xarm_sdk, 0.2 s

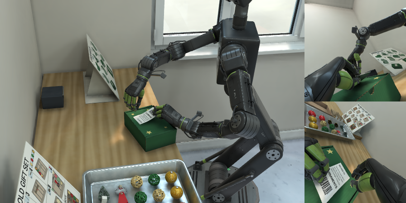R 470 243 924, 3 9 -100, 46 89 9, 6, tips 15 36 125, 21 57 125, 4 58 125, -13 58 122, -28 60 110. L 371 250 910, 82 -38 -42, -47 -2 -88, 0, tips 16 -39 125, 23 -50 124, 5 -49 122, -10 -43 56, -22 -42 51. Base. Camera 188 1630 1791, 12 -85 -51, -99 -16 2
right.set_servo_cartesian([470.3, 243.1, 924.4, 174.7, -0.5, 152.8])
right.set_gripper_position(53)
right.move_thumb(14.5, 36.5, 124.7)
right.move_index(20.7, 57.4, 125.3)
right.move_middle(4.1, 57.5, 125.3)
right.move_ring(-12.6, 58.1, 121.7)
right.move_little(-27.6, 60.1, 109.5)
left.set_servo_cartesian([371.4, 250.0, 910.4, -115.6, -11.4, -109.6])
left.set_gripper_position(0)
left.move_thumb(16.3, -38.9, 124.7)
left.move_index(22.8, -49.6, 124.0)
left.move_middle(5.4, -48.7, 121.9)
left.move_ring(-10.1, -43.3, 55.9)
left.move_little(-21.9, -41.8, 50.7)
base.move(0.0, 0.0, 0.0)

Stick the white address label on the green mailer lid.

right.set_servo_cartesian([468.1, 246.3, 923.7, 176.0, 0.1, 152.5])
right.set_gripper_position(52)
right.move_thumb(14.5, 36.4, 124.8)
right.move_index(21.1, 57.8, 125.8)
right.move_middle(4.1, 57.1, 125.4)
right.move_ring(-12.6, 58.0, 121.7)
left.set_servo_cartesian([370.8, 249.6, 906.5, -115.6, -11.4, -109.6])
left.set_gripper_position(2)
left.move_thumb(16.6, -54.0, 119.0)
left.move_index(20.6, -41.9, 120.4)
left.move_middle(5.0, -42.9, 118.4)
left.move_ring(-10.3, -43.6, 55.7)
left.move_little(-21.2, -41.0, 51.2)
base.move(0.1, -0.1, 0.0)
